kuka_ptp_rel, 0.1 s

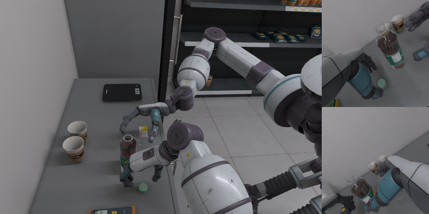R joints -28 121 58 126 17 -41 165, 784 -118 1006, 46 78 -42, 86 -50 1, 102, tips 21 -4 154, 30 119 155, 6 119 154. L joints 120 37 -73 111 55 -92 69, 772 50 950, 0 0 -100, -100 -1 0, 64, tips 21 -16 153, 30 -101 154, 6 -101 154. Torso joints 286. Camera 815 488 1618, -15 -77 -62, -99 13 7

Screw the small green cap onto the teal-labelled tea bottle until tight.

R: PTP_REL {A1 0.11, A2 0.01, A3 0.22, A4 0.04, A5 0.71, A6 -0.08, A7 -0.64}
R: GRIP(102.5)
L: GRIP(64.5)
SET_torso({t1 -1.0})
